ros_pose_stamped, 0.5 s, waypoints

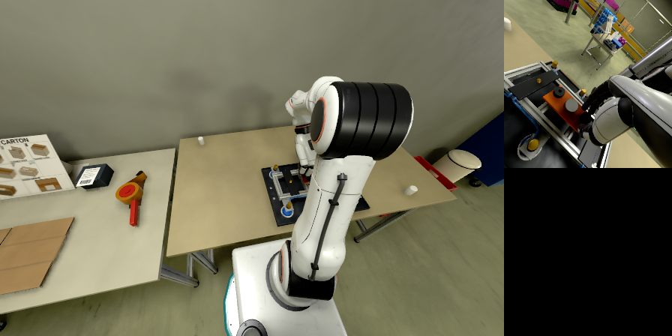R 415 -185 136, 1 0 -100, -97 -23 -1, 36, tips 21 38 176, 33 95 178, 9 96 178, -14 57 89, -31 57 80. Base. Camera 17 142 725, 62 -12 -78, -19 -98 0
pose: {position: {x: 0.4151, y: -0.1854, z: 0.1360}, orientation: {x: -0.784, y: 0.621, z: -0.001, w: 0.004}}
gripper: {position: 0.0357}
thumb: {thumb_x: 0.0209, thumb_y: 0.0383, thumb_z: 0.1763}
index: {index_x: 0.0334, index_y: 0.0951, index_z: 0.1784}
middle: {middle_x: 0.0093, middle_y: 0.0955, middle_z: 0.1776}
ring: {ring_x: -0.0138, ring_y: 0.0569, ring_z: 0.0895}
little: {little_x: -0.0311, little_y: 0.0574, little_z: 0.0797}
base: {forward: 0.0000, left: 0.0000, turn_left: 0.000}

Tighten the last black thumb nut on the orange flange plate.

pose: {position: {x: 0.4145, y: -0.1836, z: 0.1365}, orientation: {x: -0.853, y: 0.521, z: -0.003, w: -0.001}}
gripper: {position: 0.0328}
thumb: {thumb_x: 0.0209, thumb_y: 0.0401, thumb_z: 0.1762}
index: {index_x: 0.0334, index_y: 0.0911, index_z: 0.1775}
middle: {middle_x: 0.0093, middle_y: 0.0933, middle_z: 0.1776}
ring: {ring_x: -0.0143, ring_y: 0.0571, ring_z: 0.0941}
little: {little_x: -0.0301, little_y: 0.0553, little_z: 0.0848}
base: {forward: 0.0001, left: 0.0006, turn_left: 0.000}
